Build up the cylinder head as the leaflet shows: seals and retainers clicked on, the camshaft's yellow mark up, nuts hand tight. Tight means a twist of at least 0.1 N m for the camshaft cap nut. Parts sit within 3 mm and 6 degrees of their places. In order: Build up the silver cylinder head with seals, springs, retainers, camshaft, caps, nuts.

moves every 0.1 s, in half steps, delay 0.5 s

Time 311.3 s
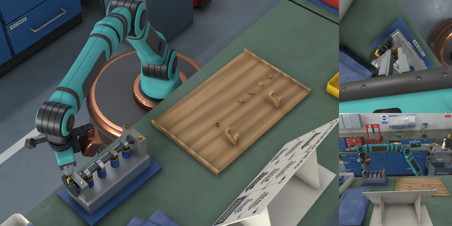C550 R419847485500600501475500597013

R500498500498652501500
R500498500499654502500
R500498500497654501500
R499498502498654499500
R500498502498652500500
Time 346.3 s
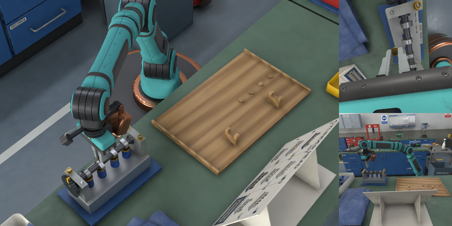C550 R442832483501600500428500569013

hold
R492510498500504500500
R485524495498508501500
R477538491498512501500
R476544490498512501500
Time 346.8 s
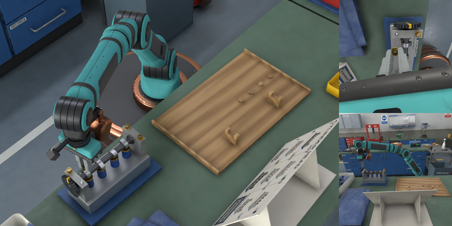C550 R434833477501600501417500555013

R481536494499510498500
R488526494
R494516499
R496512501500502500500
R497512502
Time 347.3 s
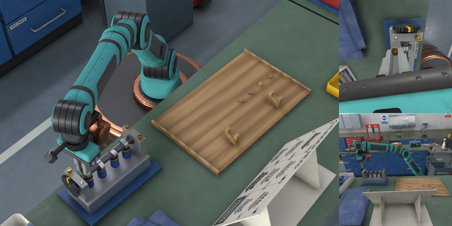C550 R432836475500600500419500558013

R498510504
R500506503
hold
hold
hold
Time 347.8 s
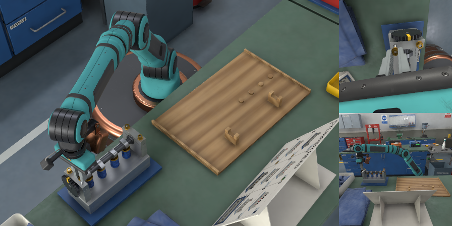C550 R430842474501600500421501562013

hold
R500502503
R500506503
R498510501
R498512501
R498512501
